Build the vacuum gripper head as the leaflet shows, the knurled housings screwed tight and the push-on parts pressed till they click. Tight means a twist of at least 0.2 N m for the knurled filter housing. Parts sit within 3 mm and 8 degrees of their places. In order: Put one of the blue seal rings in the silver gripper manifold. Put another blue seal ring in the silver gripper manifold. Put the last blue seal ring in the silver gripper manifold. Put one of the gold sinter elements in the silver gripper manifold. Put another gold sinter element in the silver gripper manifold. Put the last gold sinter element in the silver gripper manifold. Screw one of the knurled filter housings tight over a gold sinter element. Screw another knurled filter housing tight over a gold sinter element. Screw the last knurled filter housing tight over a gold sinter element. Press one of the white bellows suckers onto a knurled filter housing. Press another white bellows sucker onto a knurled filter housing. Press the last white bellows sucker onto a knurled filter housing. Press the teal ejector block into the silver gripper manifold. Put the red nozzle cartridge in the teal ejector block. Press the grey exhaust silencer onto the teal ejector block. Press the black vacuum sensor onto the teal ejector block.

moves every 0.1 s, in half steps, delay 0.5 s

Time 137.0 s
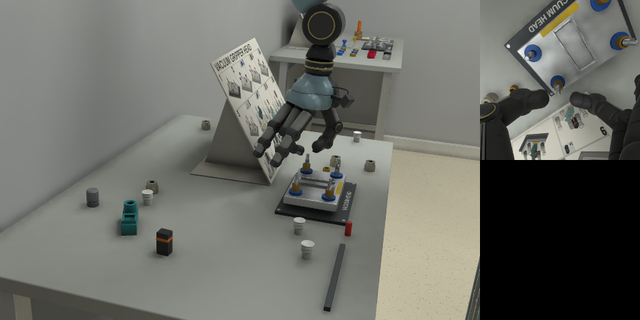C521 R541599534497600498417496444028t500473657i530615665m500524660r470616664e497428552

Rt500500501m500500501
Rt500493508m500508507
Rt500474519m500528518
Rt500450519m500551518
Rt500445510m500555509
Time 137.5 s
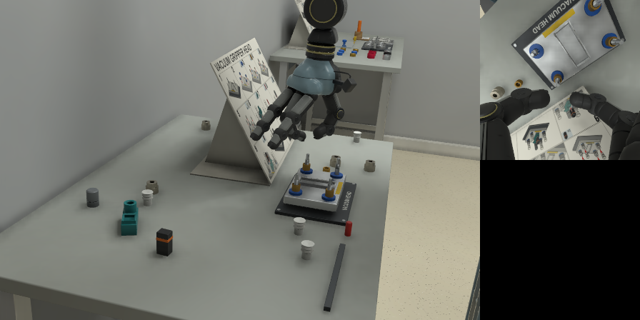C521 R541593534497600498417496444027t500474658i530624657m500524660r470624657e498419551

Rt500462501
Rt500480497m500518497
Rt500489497
hold
Rm500501500
R502498501500502500500t500501500m500498500
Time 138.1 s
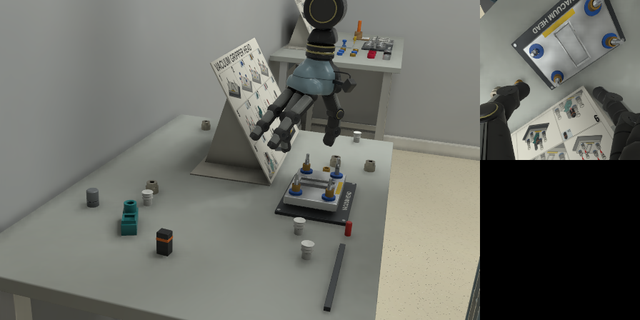C521 R541593534497600498417496444119t500431680i530624657m500573681r470625657e498419551

R507498504500514500500t500505500m500494500
R512500508500528500500t500509500m500491500
R519500510500544500500t500510500m500490500
R524500514500554500500t500510500m500490500
R529500517499564502500t500509500m500490500e542516597
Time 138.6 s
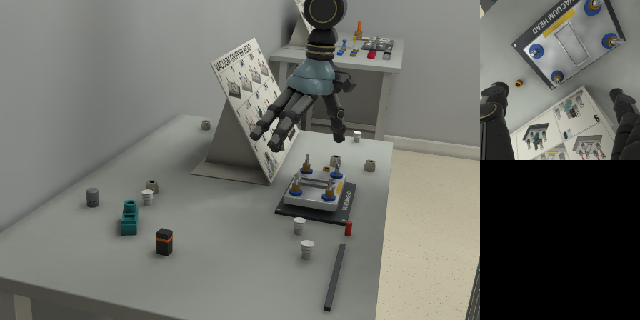C521 R541593534497600498417496444152t500408676i530624657m500590678r470625657e498419551

R533502519499572502500t500507500m500490500e553522609
R533500522500576500500t500506500m500489500e562522610
R530500524500578500500t500506499m500489500e569518610
R526500526499578502500t500507499m500489500e573518603
R523500530499576502500t500508499m500489500e579518598
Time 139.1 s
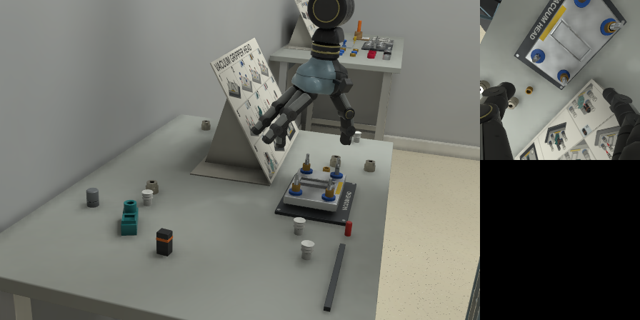C521 R544593536497600499406497465138t500418676i530624657m500579678r470625657e501421561

R520500532499576502500t500508500m500489500e584514594
R513502535500576500500t500509500m500488500e588510589
R510508535500576500500t500509500m500488500
R506516535500572500500t500509500m500488500
R506534528501558503500t500509500m500489500
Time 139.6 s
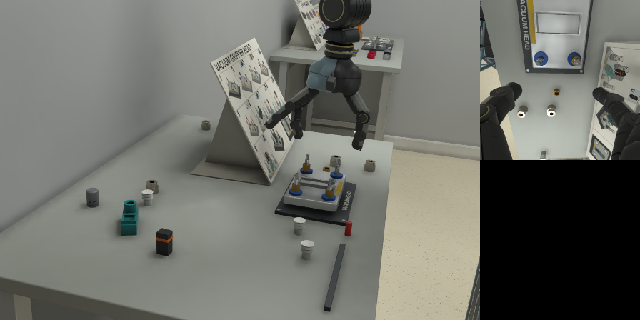C521 R553593542497600502407496538108t500430676i530624657m500561678r470625657e517426589

R503548521502542501500t500509500m500489500
R502550511500524500500t500509500m500488500
R499542504t500510500m500488500
R502524501t500511500m500495500
Rt500512500m500495500
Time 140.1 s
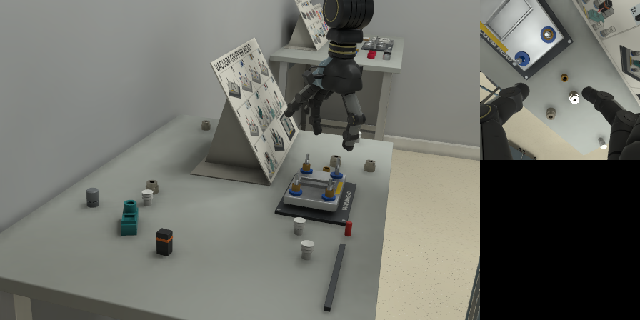C521 R556595551498600504453496588079t500441676i530624657m500543678r470625657e539430610

R500500500t500512500
Rt500512500
Rt500512500
Rt500506498i500498502m500490497r500498502
Rt500501500i500501500m500500499r500499500
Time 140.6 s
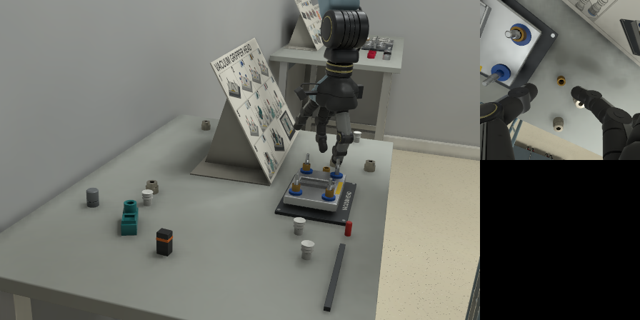C521 R557605554499600504472496596049t500455676i530624657m500527678r470625657e546441616

R500504500t500502500m500502500r500500499
R501514503r500501499
R501524506t500503500
R503532507
R504534505e511534505
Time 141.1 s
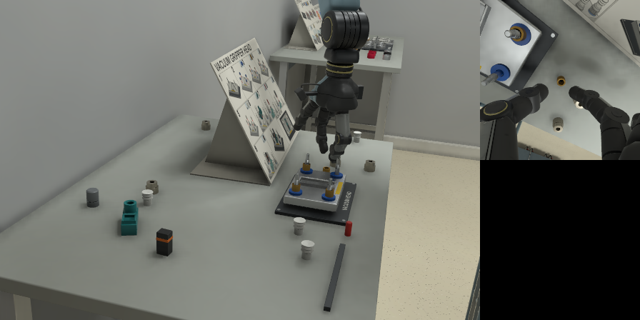C521 R557605554499600504471496596029t500471676i530624657m500522678r470625657e546441616

R502532504
R501526503
R500520500
R500512500
R500506500
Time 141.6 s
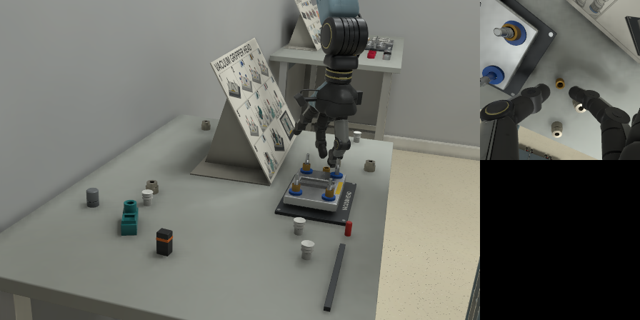C521 R557610555499600504471496596028t500473676i530625656m500524678r470625657e546445616

hold
Rt500499501
hold
R499502502t500501501m500498501
R498502503t500504501m500496501
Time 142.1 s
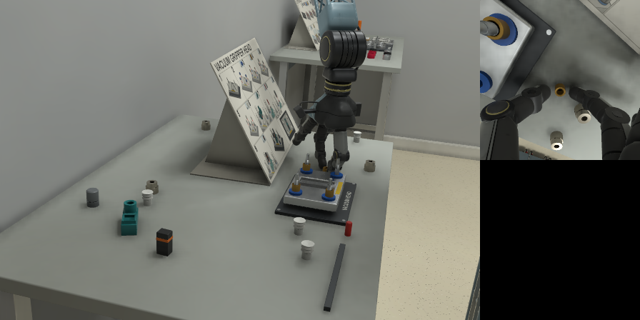C521 R557616556499600504471496596027t500474675i530625656m500524678r470625657e547451616

R498500503m500495500
Rt500505500m500494500
R499502502502502501500t500506500m500495500
Rt500505498i500498501m500492497r500499501
Rt500513495i500495505m500481492r500493506
Rt500517493i500493506m500475488
Ri500492506m500476489r500492506
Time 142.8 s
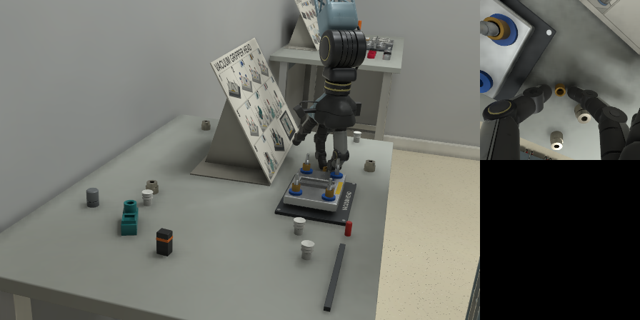C521 R557616556499600504471496596022t500476676i530625656m500521678r470625657e547450616

R500496500i500492506m500476489r500492506
R500490500i500492506r500492506
R500480500i500492505m500477490r500492505
R500468500t500515494i500492505m500478490r500492505
R500454500t500514494i500492505r500492505
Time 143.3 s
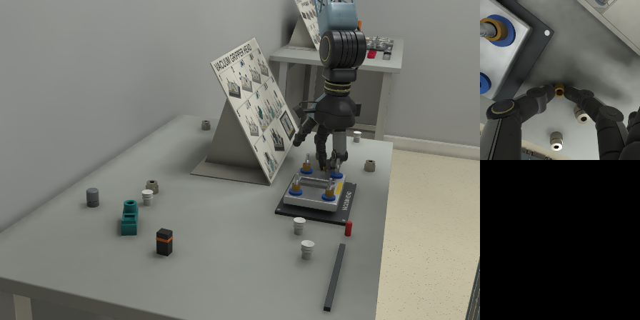C521 R557616556499600504472496596011t500481675i530621660m500515677r470620661e548451616

R501438496i500492505r500492505
R499420490i500492505m500479490r500492504
R499410476i500494503m500479491e493422493
R501412455r500496502e485436486
R505430434m500478490r500496501e473466480
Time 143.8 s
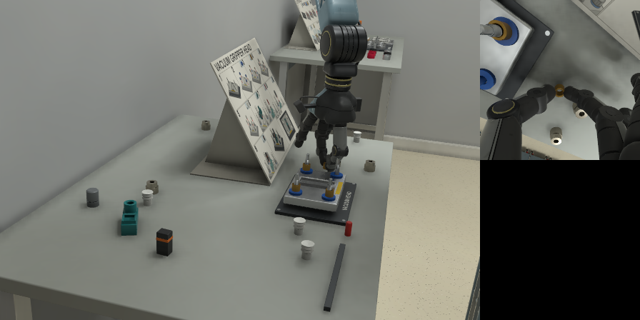C521 R557612556499600504472495596011t500481675i530608669m500515677r470608670e547447617

R507462413i500497501r500497501e458516472
R506494408e453558469
R504520421e457576471
R501534443
R502538472
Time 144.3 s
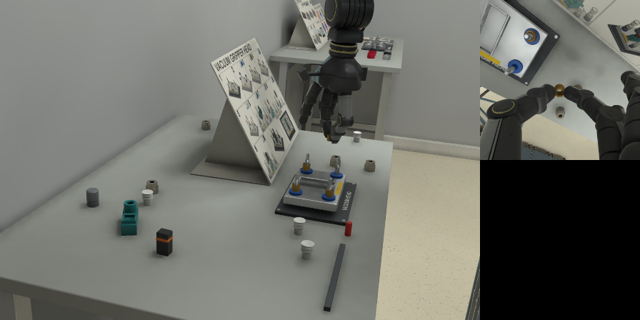C521 R557592551498600504472495596011t500481675i530598675m500515677r470597675e546430615

R501534491
R500518500
hold
hold
hold
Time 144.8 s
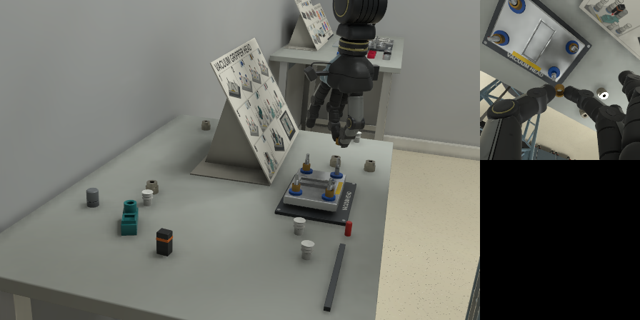C521 R558591531499600505472495596011t500481675i530595676m500515677r470595676e535441608

R501502498
R501504498
R499506497
R499508497
R501510498
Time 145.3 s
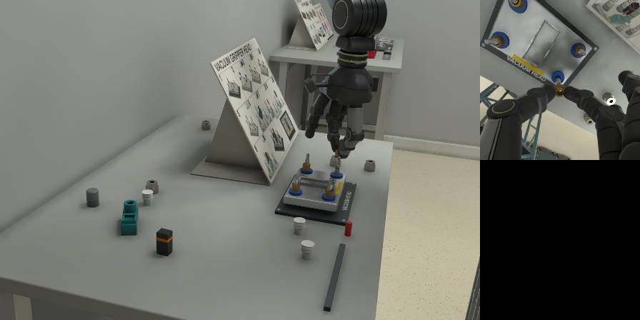C521 R558595530499600504472495596011t500481675i530595676m500515677r470595676e535446607

R502512501e507514504
R500512500
R500510500
R500510500
R500512500
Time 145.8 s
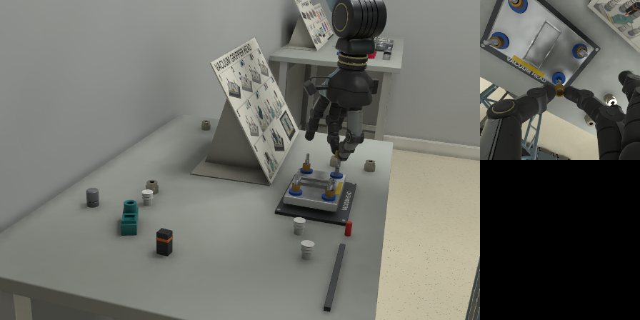C521 R558597530499600504472495596011t500481675i530595676m500515677r470595676e534447607

R500512500
R500510500
R500510500
R500510500
R500512500
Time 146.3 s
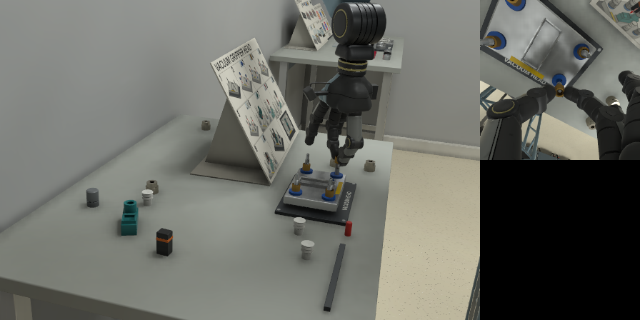C521 R558600530499600504472495596011t500481675i530595676m500515677r470595676e535451607

R500512500m500479491
R500512500
R500510500
R500510500
R500510500
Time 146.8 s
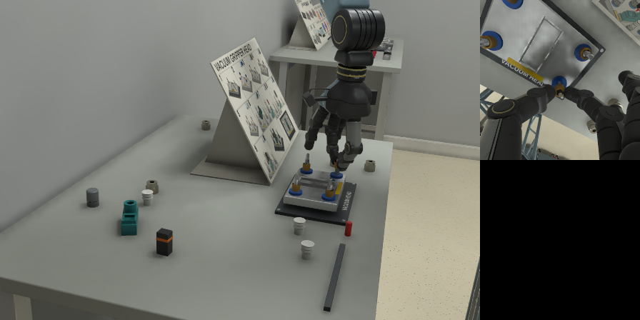C521 R558602530499600504472495596011t500481675i530595676m500515677r470595676e535453607

R500508500
R500504500
hold
hold
Rt500508497m500487495
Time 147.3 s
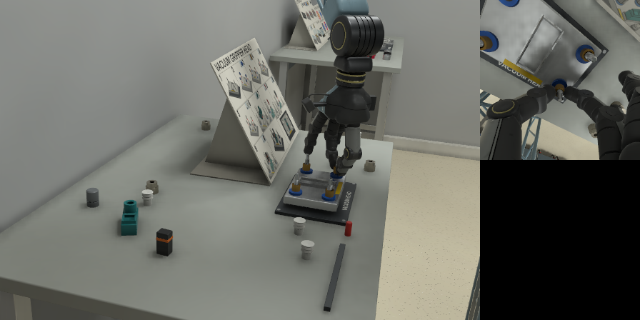C521 R558605530499600504472495596011t500481675i530595676m500515677r470595676e535456607

Rt500501499m500498499
R500498500t500499500m500501500
hold
Rt500499500
R501496498t500499500m500500499
R501488498t500496500m500503500
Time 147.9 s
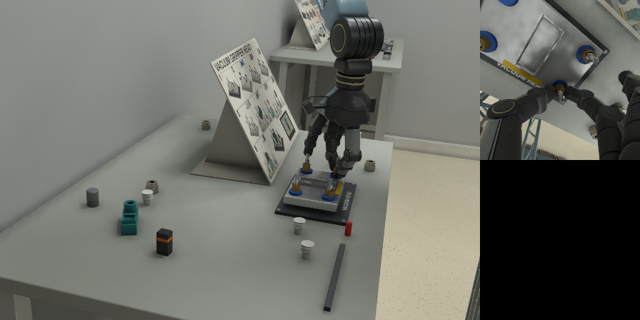C521 R558606530499600504472495596011t500481675i530595676m500516677r470595676e535457606

R500478500t500491500i500513493m500510500r500514493
R500462500t500488500i500520489m500512500r500520489e501468506
R501450503i500520488m500510500r500520488e503454509
R503448524i500516489r500516489e514436519
R508454546498500499500i500511491r500511491e527422528
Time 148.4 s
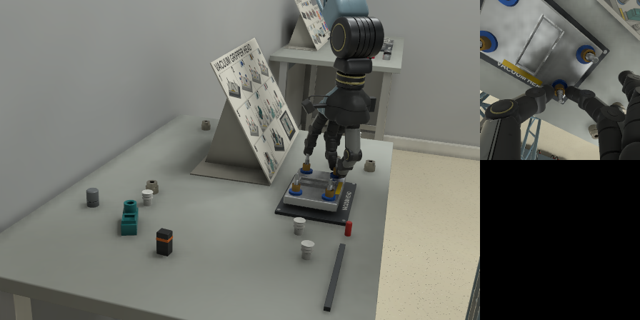C521 R558606530499600504472495596015t500479675i530595676m500518678r470595676e535456606

R512468573497500498500i500507494r500507494e550420537
R514482591i500503497e561422542
R518494600496500499500i500505496e566430538
R518504600r500505496e562442533
R515520594497500498500i500503497e555464529
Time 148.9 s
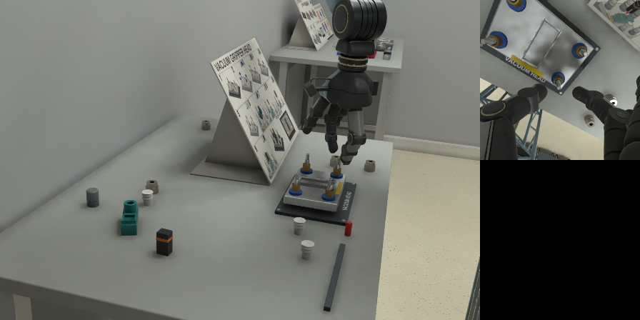C521 R558596532498600504472495596039t500468675i530617664m500530678r470617663e536446609

R513532583r500503497e542486523
R510544562498500499500e528514516
R506550538
R503546517
R501538506
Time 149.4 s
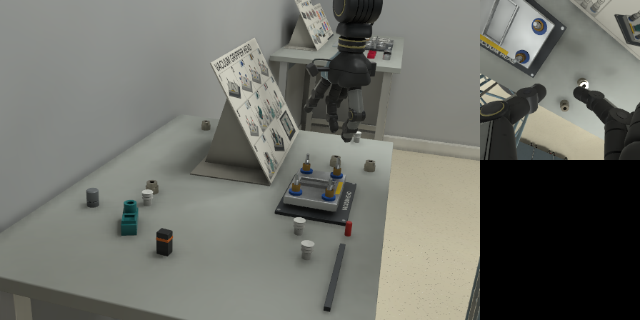C521 R562592554499600502472498596041t500467675i530624658m500531678r470622660e551428618

R499522502
hold
hold
hold
R501510503
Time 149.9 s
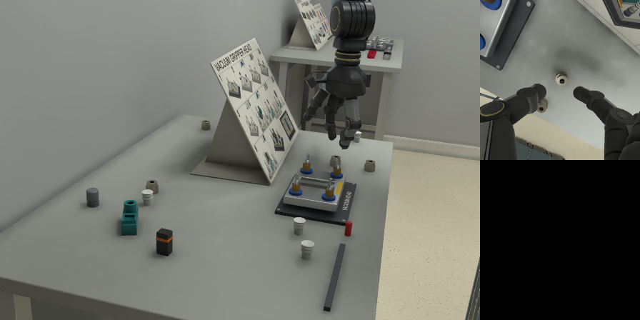C521 R565603568500600500472500596041t500467675i530625657m500531678r470625657e558432622

R501522506
R503532507
R504534505
R502532504
R499528502
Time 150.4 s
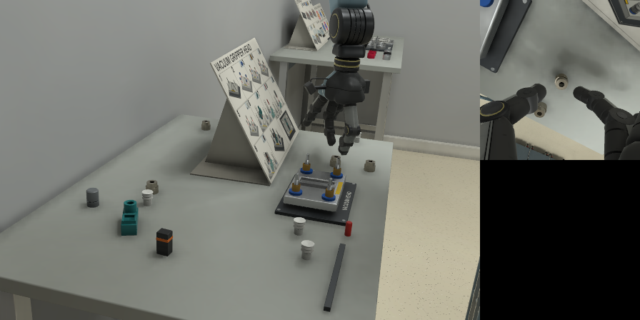C521 R564606568500600500472500596041t500467675i530625657m500531678r470625657e558434622

R498522499
R498514499
R501506498
hold
hold
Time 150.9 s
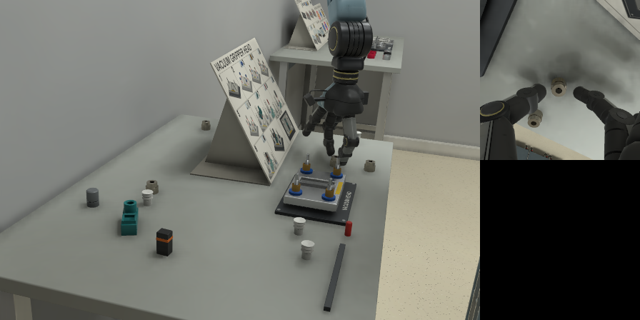C521 R565614570500600500472500596041t500467675i530625657m500531678r470625657e558441623

hold
R498502499t500502500m500497500
Rt500506500m500494500
Rt500509501m500491501
R500502500t500510501m500490501
Rt500509498i500497503m500486496r500497503
Rt500520493i500493506m500471487r500493506
